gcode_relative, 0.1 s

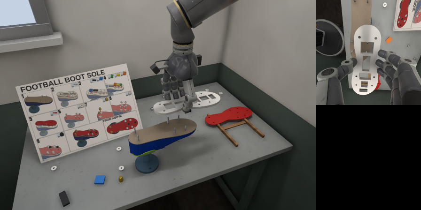R 628 302 237, 0 0 -100, 94 35 0, 52, tips 0 -44 175, 30 34 178, 0 31 178, -30 39 178. Base. Camera 27 379 656, 81 0 -59, -1 -100 -2

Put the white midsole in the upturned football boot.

G91 G1 X-6.3 Y22.3 Z-4.4 A0.0 B0.0 C0.0 S36.8
